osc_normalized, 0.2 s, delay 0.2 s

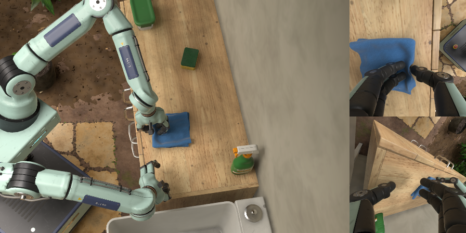R 646 297 882, -20 59 -78, -87 27 42, 60, tips 0 -42 176, 15 40 178, -15 40 178. L 500 458 845, 8 8 -99, -71 -70 -12, 11, tips 0 18 176, 15 -16 178, -15 -15 178. Camera 1002 -119 2509, -25 36 -90, 81 59 1

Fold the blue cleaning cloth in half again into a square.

[0.000, 0.000, 0.000, 0.000, 0.000, 0.000, 0.21, 0.000, 0.000, 0.000, 0.000, 0.000, 0.000, 0.000, 0.000, 0.000, 0.002, 0.009, -0.001, 0.015, -0.003, 0.002, 1.00, 0.000, -0.015, 0.000, 0.000, 0.017, 0.001, 0.000, 0.024, 0.001]
